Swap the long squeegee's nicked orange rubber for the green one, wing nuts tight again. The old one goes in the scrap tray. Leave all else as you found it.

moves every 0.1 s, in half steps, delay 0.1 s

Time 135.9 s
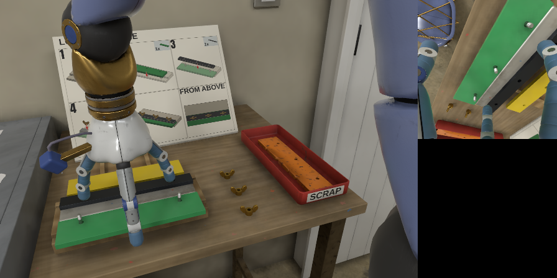C527 R468572345499600505469495595142t500421648i569540647m430541647e516456304

Rt500501500m501499500
R499498506500486500500t500511500i495497500m506497500
R497498510500464500500t500513500i490494500m510494500
R494498515497436500500m509495499e514508525
R493498520497412500500t500507499i492495499m509495499e518512537
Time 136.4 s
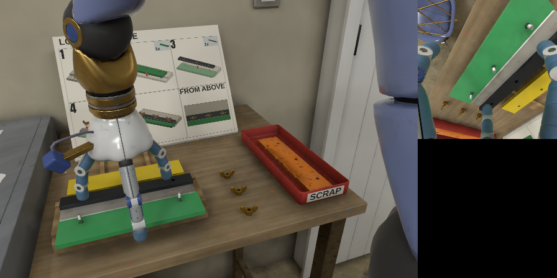C527 R467572346498600505459495591133t500427647i565538647m435538647e517456305

R494498525499398498500t500505499i491495499m509495499
R494498525499392498500t500505500i491495500m510494500
R492498523499390498500t500505500i490494500m511494500
R491498524499390498500t500507500i490494500m511493500
R491498524500390497500t500507500i490494500m511494500
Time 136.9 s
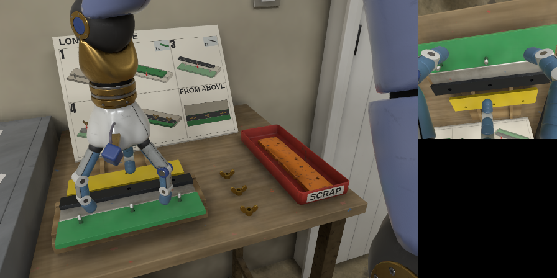C527 R465571352498600500401498514102t500437647i550529647m451529646e522461317

R491498524500392497500t500508500i490494500m511494499
R494498525500392497500t500508500i490494496m511494494
R494498525502392499500t500508500i490494492m510494491e520528543
R494502522503390498500t500508500i490494489m511493488
R495506516504392499500t500510497i491495489m504497494
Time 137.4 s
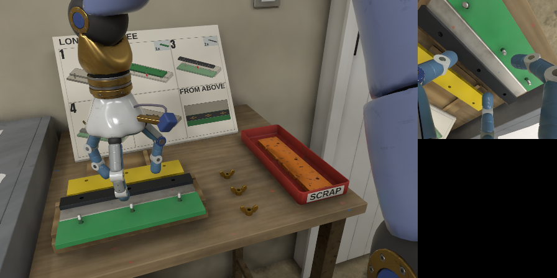C527 R463571358500600499427499432072t500448646i536520643m466520642e525466326

R497514510504394499500t500512492i496498494m503498494
R500518503506394498500t500512490i497499496m502499497
R502518499506410501500t500511490i500501500m500501500
R502514499504430502500t500509497i493496496m506497497
R502510499503458500500t500499501i499499500m501500500
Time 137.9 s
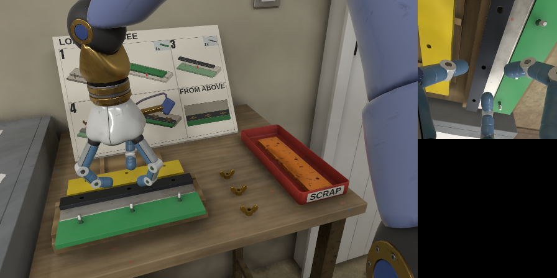C527 R462574360500600503511503401050t500465637i528516633m473516633e529472333

Rt500500498
Rt500501498i499499500m502499500
R500498500t500507496i492495495m509495495
Rt500501499i501501500m499500500
R500508500t500499498
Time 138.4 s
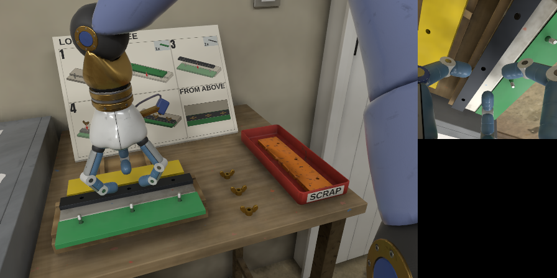C527 R463575359499600505529505404037t500471634i522512630m479513630e530472334

R500520500
R500526500
R499526498
R499520498
R500514500
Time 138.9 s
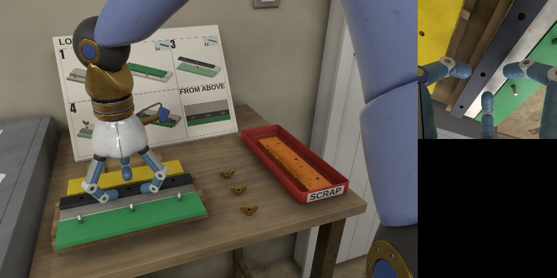C527 R462581359499600504529505404046t500469632i526515632m474515632e528475336

R502508499
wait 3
Rm499501501
R500502500i500500501m500501501
Rt500504501i496498501m504498501
hold
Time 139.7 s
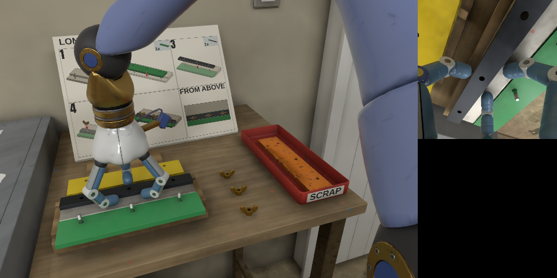C527 R462582359499600505529505404045t500469632i526515632m474515632e528475336

hold
Rt500505500i496498500m504498500
Rt500500499i496497500m504498500
Ri496497500m504498500
Ri501500500m504498500
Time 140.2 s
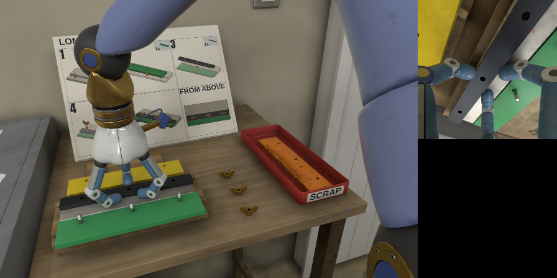C527 R462582359499600505529505404033t500472633i520512632m480512632e528475336

Rm504498500
R501504502m504498500
Rm503497501
Rm503497501
Rt500506498i495497498m503497498
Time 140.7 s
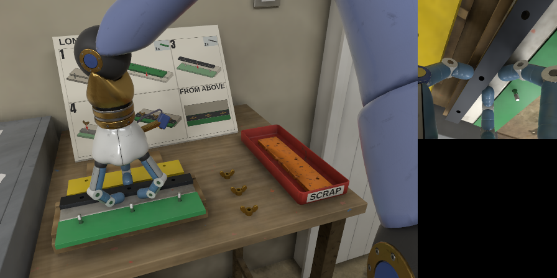C527 R462582359499600505529505404032t500472632i521512632m484510632e528475337

Rt500513495i487492493m511493492
Rt500519491i480489486m517489485
Ri483489487m517488485
R500502500t500519490i488488490m513486488
Rt500520489i495488495m507486492
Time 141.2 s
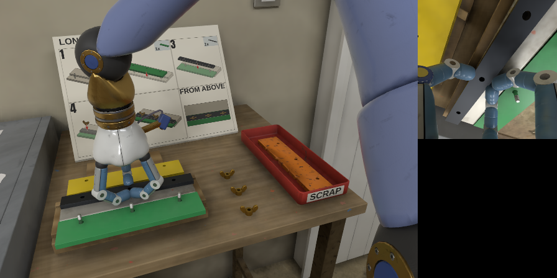C527 R463583359499600505529505404018t500474632i508511626m494511627e528475337

R500502500i495488496m507485493
R500504500t500519489i496487495
hold
Rt500519488m506484492
R500504500
Rt500520487i497487495m505484492
hold
Rm504483492
Rt500520486i498486495
hold
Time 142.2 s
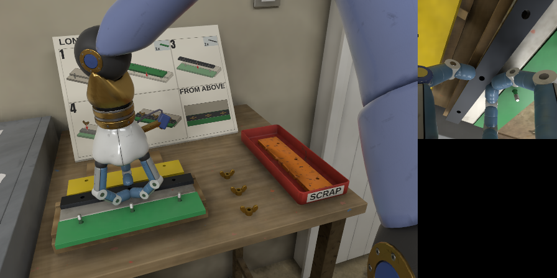C527 R463582359499600505529505404018t500474633i508510627m494510628e528475337

R500500500i499486496m503483493
R500494500
R500488500i500486496m502482493
R502480499
R501474502
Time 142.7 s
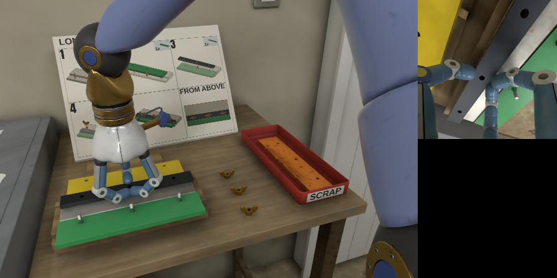C527 R463581359499600505529505404018t500474633i508510629m495510629e528475336

R501474502500498500500t500520485i501486496m500482492
R501482502
R500492500
Ri502485497
hold
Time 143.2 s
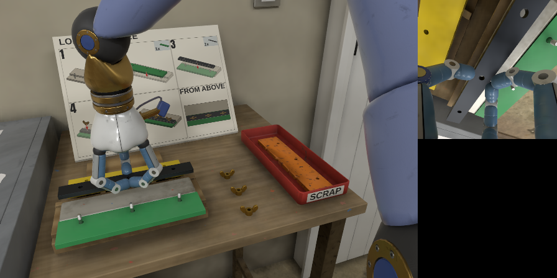C527 R463577359499600505530505405018t500474632i508510629m495510629e530473334

R500498500
R502498493
R505498484497500500500
R508498471494500499500
R511498462493500498500
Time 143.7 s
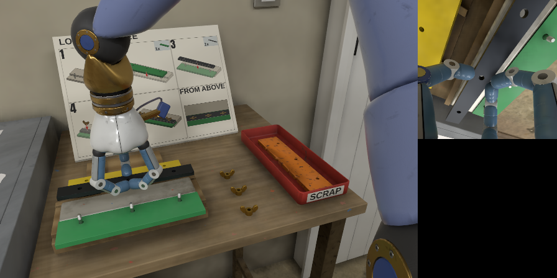C527 R464576356499600503530503405017t500473632i508510629m495509629e530472333

R510500457493502498500
R510500457493502498500
R509502466t500521485i503485496m499482493
R508502477
R504502489
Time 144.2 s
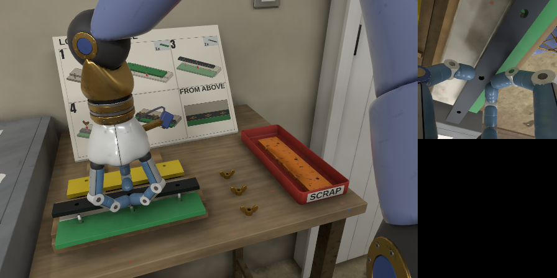C527 R466577347501600499529499404017t500473632i508509629m495509629e531469330

hold
hold
hold
R499500498499498498500
R500500497498498497500
R502504499
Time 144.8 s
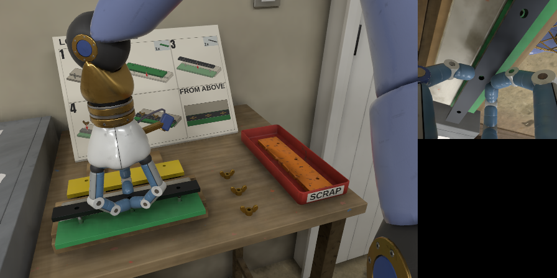C527 R466577346501600498529498404017t500473632i508509629m495509629e531469331

R502508499
R500510500
R499510498
R500510497
R502510499
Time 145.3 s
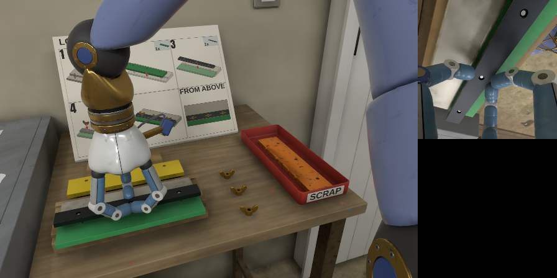C527 R466580346502600498529497404017t500473632i508509629m495509629e530471332

R502508499
R500504500
Rt500522484i504485497
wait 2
R500500500t500514491i501493498m501491496
Rt500503499i500498500m500498500
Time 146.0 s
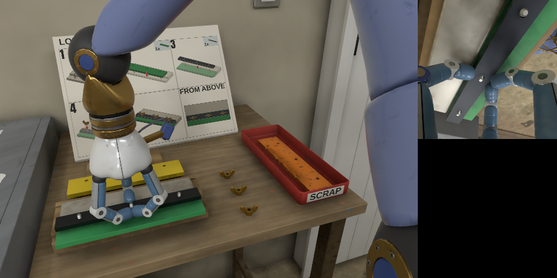C527 R466581346502600498529497404017t500473632i508509629m495509629e530471333

Rt500499501i501500500m499500500
R500498500t500498503i502501500m498501500
hold
Rt500499504i503501500m497501500
Ri503502500m497502500
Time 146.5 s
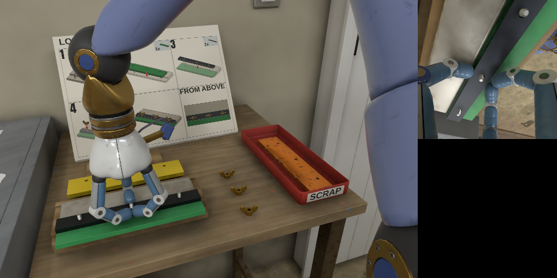C527 R466581346502600498529497404022t500471635i510511629m493510630e530471333

hold
Rt500498502
Rt500499500
Rt500500498
Rt500500497
Rt500499498
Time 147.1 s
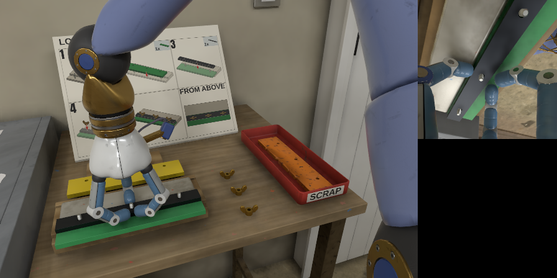C527 R466581346502600498529497404025t500471636i513512629m490512630e530471332

Rt500500501
Rt500499503
Rt500497504i507502502m493501502
Rt500495502i510503502m489502502
hold
Rt500495500i506502501
Rt500496499
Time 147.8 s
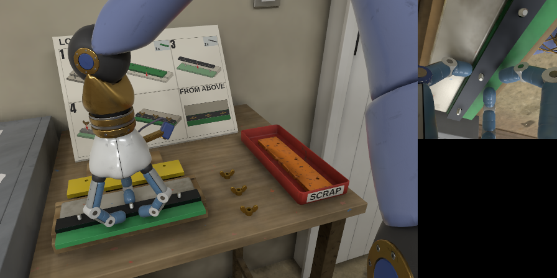C527 R466581346502600498529497404037t500469636i520514631m482513631e530471332

Rt500497498
Rt500499498
Rt500501498m499501500
R500498500t500501501i501500501m496501500
R500494500t500501500i502500501
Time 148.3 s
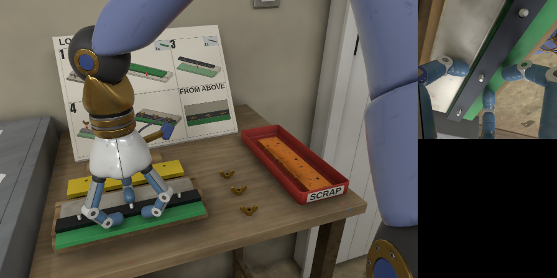C527 R466581346502600498529497404042t500466634i523515631m479514632e529471333

R500488500t500502499m496500501
R508480501501504502500t500506498i500498501m499499501
R524470505502512503500
R549468508504516502500
R580480517504514502500t500502499i499499499m501499499
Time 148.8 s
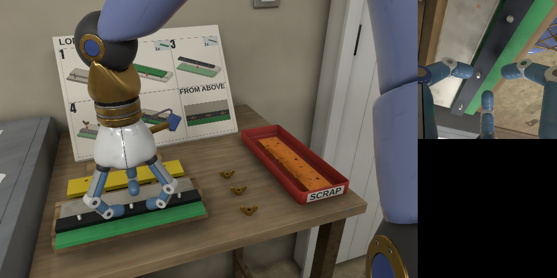C527 R470576347500600499524499403040t500471633i524514633m476514633e532468329

R611492524501512502500t500501500i499500500m501500500
R626496528500510500500i500501500e579482458
R629498528499506498500i500500501
R625502526499506498500
R611514524499508498500
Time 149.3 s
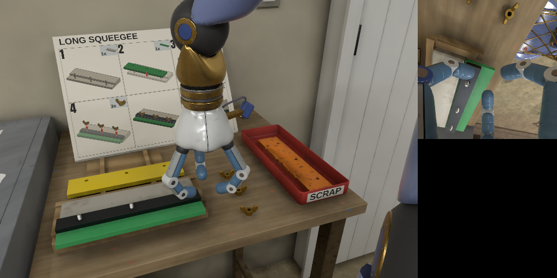C527 R499574353499600500516500401039t500473633i523514633m477514633e550462318

R582536519500508497500
R550550513500508497500
R525550506500508497500
R512538503
R504520502500502500500
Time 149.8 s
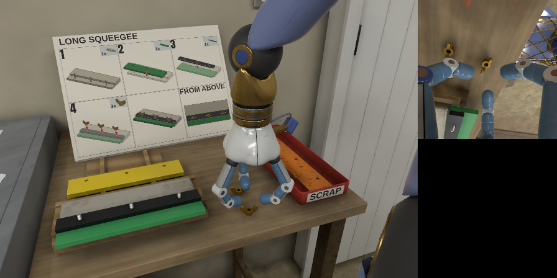C527 R515584357500600500508500400039t500473633i523513633m477514633e559464318

hold
hold
hold
hold
R500510500502502499500
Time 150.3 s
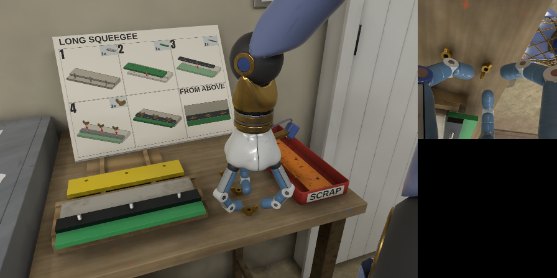C527 R515585357500600500508500400039t500473633i523513633m477514633e559465320

R500520500
R500528500
R500528500t500503500i497498500m502498500
R500522497t500509500i492496500m507495500
R500514497t500512500i489494500m510494500
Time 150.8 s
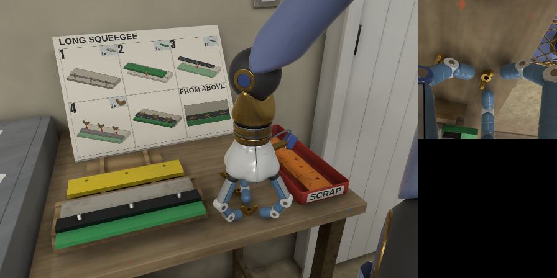C527 R515592357501600500507500400033t500476633i521512633m478513633e557468324

R500506500t500511500i489494499m511494500
Rt500508500i495497499m505497500
Rt500502500i496498500m505497500
Rt500498498i498498498m502498498
Rt500501496i493495494m507495494
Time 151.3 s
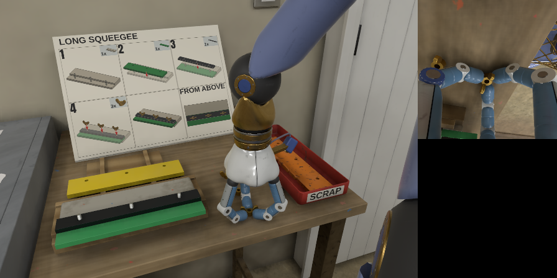C527 R515592357501600500507500400013t500485633i512507633m488507633e557468324

Rt500506494i489493491m510494491
Rt500508495
Rt500508496i491494495m508495495
hold
R502494499m508494495
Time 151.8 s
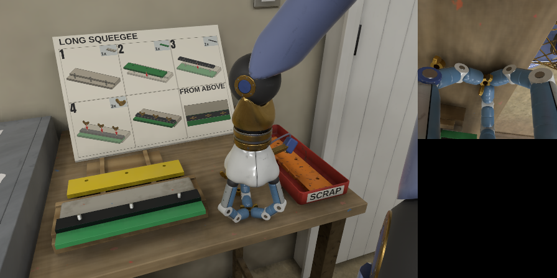C527 R515593357501600500507500400009t500485631i509505631m490506630e557468325

R502486499i492494494
R499468498t500506496i494495495m507495495
R493448500500496500500t500505497i496496496m505496496
R483428498500486500500i495495496m505495496
R465420494498476501500t500506496i494495495m506494495
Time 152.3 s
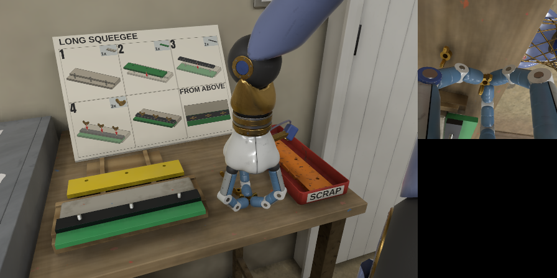C527 R515584357501600501509501400009t500485631i509505631m490506631e557465320

R434438485498462501500t500507496i493494494m507494494
R403466478498448501500t500508495i492494493m508493493
R381486475498440501500i492494494m508493494
R374496475500438500500
R371500475500436500500
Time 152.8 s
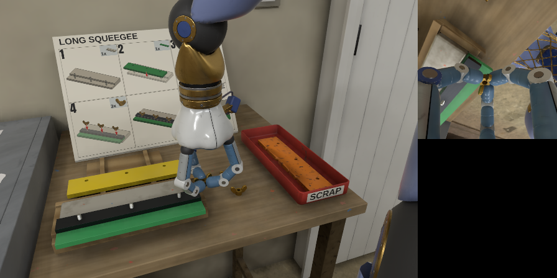C527 R490573351500600501553500415008t500485631i509505631m490506631e549464322

R368500474498436501500
R372498473498438501500
R377498470501438502500
R387502472501442502500
R402506479500448503500
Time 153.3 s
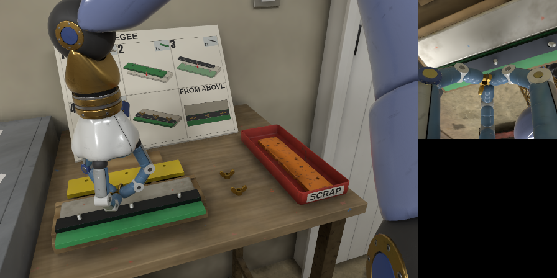C527 R460573345501600500588499453008t500485631i509505631m490506631e533473334

R436508488500464503500i493493494m507492494
R468506494500480503500
R490504497501492502500t500507496i495494495m505493495
Rt500506497i497496497m503494497
Rt500506496
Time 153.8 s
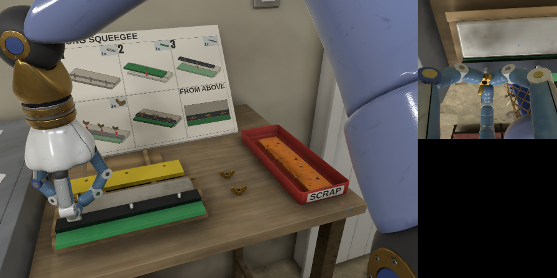C527 R448575342500600500597500475008t500485632i509504631m490505631e522480339

hold
hold
R500504500
R498510501
R498514501
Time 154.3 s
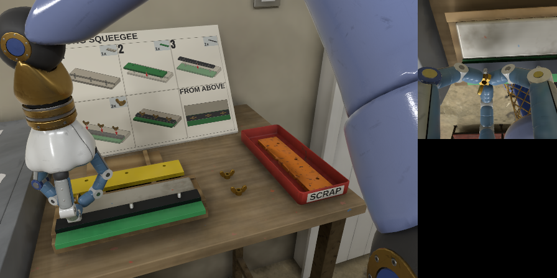C527 R448576342500600500597500474009t500484632i509504631m490505631e522480340

R500514500
R502512499e502510509
R502512499
R500512500
R500508500
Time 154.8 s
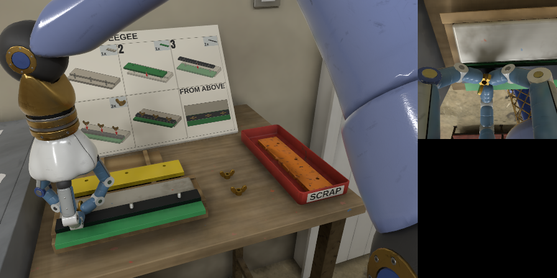C527 R448579342500600500597500474009t500485632i509504631m490505631e521482341

Rt500508495i497496497m504493495
Ri496495497m505492495
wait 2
R499500498500548500500i496494496m505492495
R498500497500594500500t500509494m505492494
R495500496500618500500i495494495m506491494
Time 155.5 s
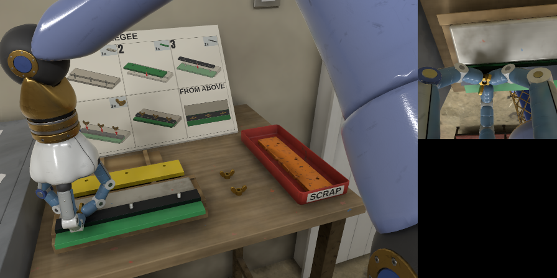C527 R448580342500600500593500464009t500485631i509504631m490505631e521481341

R495500496500618500500i494494495
R494500499500618500500
R494500499500618500500m505490494
R496498501500620500500
R496498501500618500500
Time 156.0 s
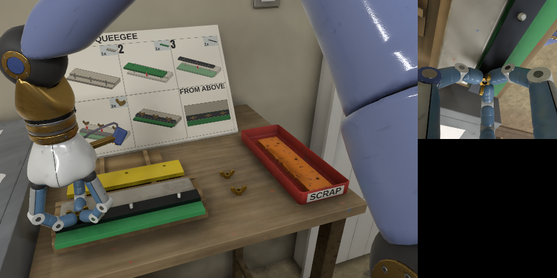C527 R447580341500600500503500400009t500485631i510503631m490505631e514472330

R496498501500618500500e480484473
R497498502500618500500
R498498504500618500500
R498498504500618500500
R499498506498620501500
